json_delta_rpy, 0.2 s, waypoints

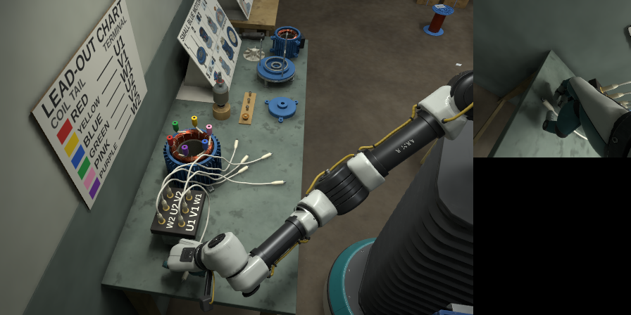R 471 -651 13, -16 -7 -98, 24 -97 3, 13, tips 18 27 106, 17 67 108, 7 44 74, -10 40 66, -22 39 60. Base. Camera 749 -373 911, -58 -28 -77, -44 90 0

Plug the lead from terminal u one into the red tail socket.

{"arm": {"position": {"x": -0.2, "y": 0.2, "z": -7.4}, "rotation": {"roll": 0.0, "pitch": 0.1, "yaw": -1.6}, "thumb": {"thumb_x": 0.0, "thumb_y": -0.3, "thumb_z": 0.4}, "index": {"index_x": -0.4, "index_y": -0.3, "index_z": 0.1}, "middle": {"middle_x": 0.0, "middle_y": 0.0, "middle_z": -0.7}, "ring": {"ring_x": -0.3, "ring_y": 0.4, "ring_z": -0.2}, "little": {"little_x": 0.8, "little_y": 0.5, "little_z": 0.0}}}
